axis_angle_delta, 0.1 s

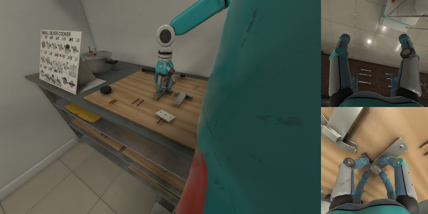R 344 -500 46, 0 0 -100, 100 0 0, 38, tips 0 -26 123, 26 0 123, 0 26 123, -26 0 123. L 301 298 154, 0 0 -100, -50 -87 0, 126, tips 0 73 123, 73 0 123, 0 -73 123, -73 0 123. Base. Head -60 38. Camera 119 -75 295, 39 -68 -62, -87 -50 0

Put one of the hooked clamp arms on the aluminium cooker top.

right position: 0.1 0.0 0.0; rotation: -0.03 0.87 0.50 0.1; gripper: 3.8; thumb: 0.0 0.0 0.0; index: 0.0 0.0 0.0; middle: 0.0 0.0 0.1; ring: -0.1 0.0 0.0
left position: 0.0 0.0 0.0
base: 0.0 0.0 0.0
head: 0.2 0.0
